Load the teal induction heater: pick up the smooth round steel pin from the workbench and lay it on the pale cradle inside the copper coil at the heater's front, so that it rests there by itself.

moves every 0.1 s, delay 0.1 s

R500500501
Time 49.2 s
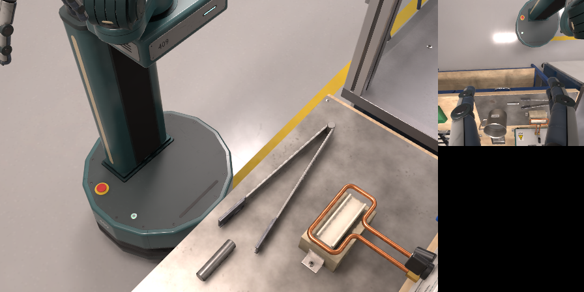C553 R437608386500600500566500575106t500437622i510562623m490562623e446583433

hold
R501499501
R501499501
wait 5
R501500501
R504503498
R507506495499500499500t500501500i500499500m500499500
R510509493i500499500m500499500
R512511491499500499500
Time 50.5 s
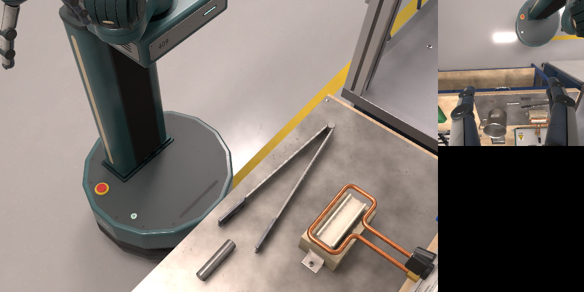C553 R438610384501600500566500575106t500437622i510562623m490562623e446583433

R515514489498500499500
R517516487498500498500t500501500
R519517486498500498500
R520519485498500498500
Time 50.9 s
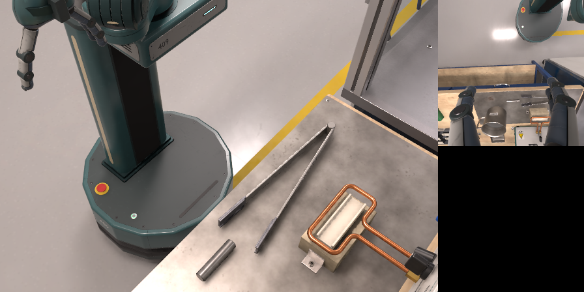C553 R444616379503600498566500575106t500438622i510561623m490561623e449583432

R522521483498500498500t500504501i500496501m500496501
R523522482497500497500t500501500i500498500m500498500
R523522481497500497500t500506502i500496502m500496502
R524523481497500497500t500500499i500500499m500500499
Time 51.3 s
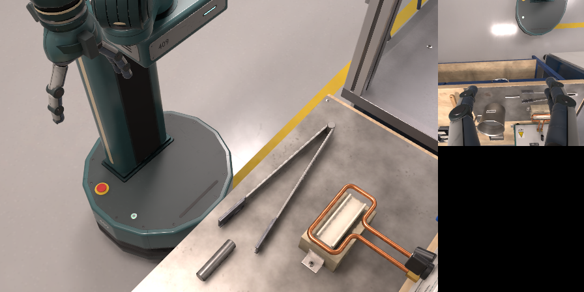C553 R453625371506600495566500575104t500441623i510559624m490559624e452584430

R525524480497500497500t500504501i500497501m500497501
R526525479497500497500t500498499i500500499m500500499
R526525479497500497500t500506501i500497501m500497501
R526525479497500497500t500499499i500500499m500500499
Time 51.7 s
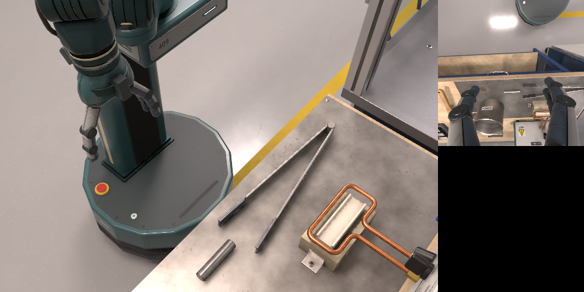C553 R464636362510599492566499575099t500443623i510557624m490557624e456585424

R524525480497500497500t500505501i500497501m500497501
R524524480497500497500t500497499i500500499m500500499
R523523481497500498500t500503500i500498500m500498500
R523522481497500498500t500498499i500501499m500501499
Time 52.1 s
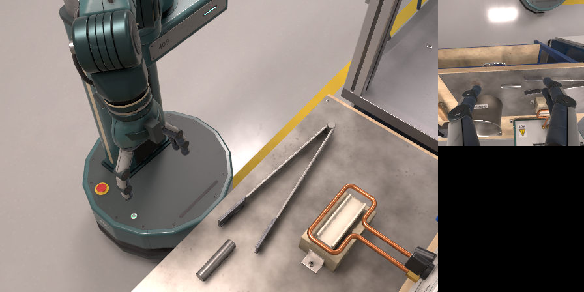C553 R475647352514598489566499575095t500445623i510555624m490555624e460589416

R522521483497500497500t500504500i500498500m500498500
R520519484497500497500t500499499i500502499m500502499
R518517486497500498500t500498499i500501499m500501499
R516515487498500498500i500501499m500501499
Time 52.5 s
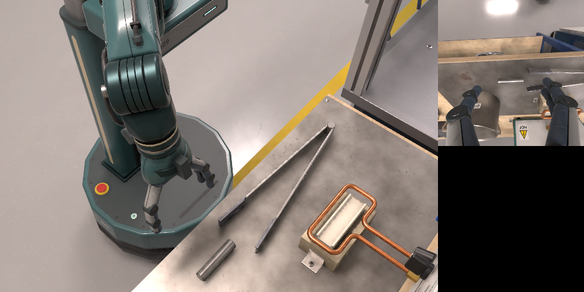C553 R485657344518597485566500575093t500447623i510554624m490554624e465594409

R514513488498500498500t500499500
R512512490
R510510492498500499500
R508507494
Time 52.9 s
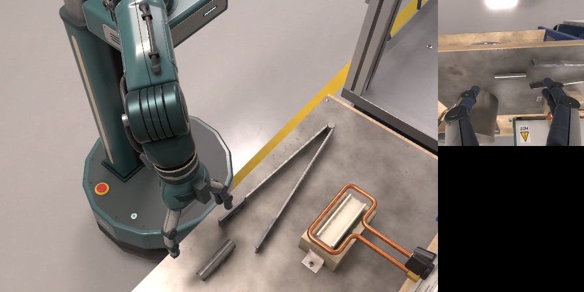C553 R491663338520597483566500575096t500444622i510555623m490555623e468599404

R504503498
hold
hold
hold
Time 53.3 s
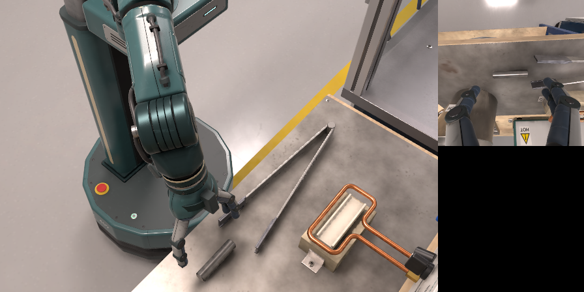C553 R493665336520596482566500575096t500444622i510555623m490555623e470601402

hold
hold
R500498502
hold
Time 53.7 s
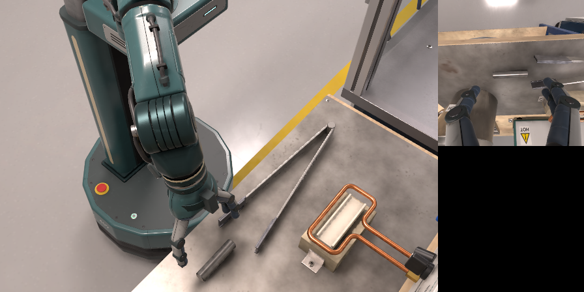C553 R493665336520596482566500575096t500444622i510555623m490555623e470601403

hold
hold
R500501501500500499500
R500503500
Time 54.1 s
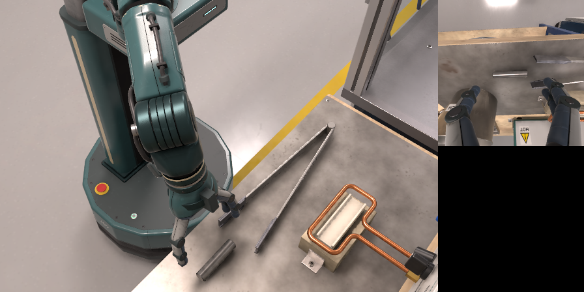C553 R493665337520596482566500575096t500444622i510555623m490555623e470601403

R501505500499501499500
R502506499
R502507499499501499500
R502509499500502498500
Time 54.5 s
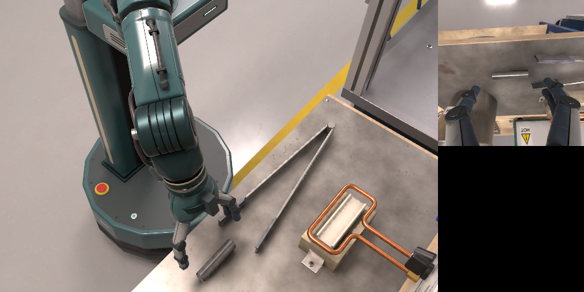C553 R494667336521596481567500575096t500444622i510555623m490555623e470602402

R502510498499502498500
R502510498
R503510498499501498500
R503510498499502498500
